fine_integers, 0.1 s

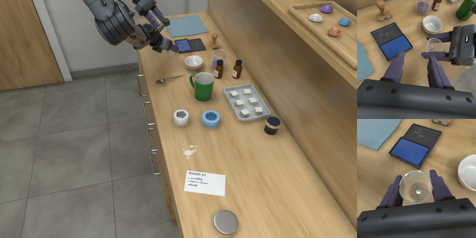R 426 32 818, 60 47 -65, 61 -79 0, 53. L 390 122 906, 56 -50 -66, -67 -75 0, 48. Base. Camera 205 -1095 1522, 15 67 -72, 97 -23 -1
42574,3203,81829,-24872,-8546,-11484,5263,39020,12179,90630,24505,-9356,11106,4754,0,0,0

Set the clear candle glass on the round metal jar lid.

41744,1456,85530,-24995,-8345,-11540,3458,39017,12152,90625,24508,-9355,11106,4754,0,0,0
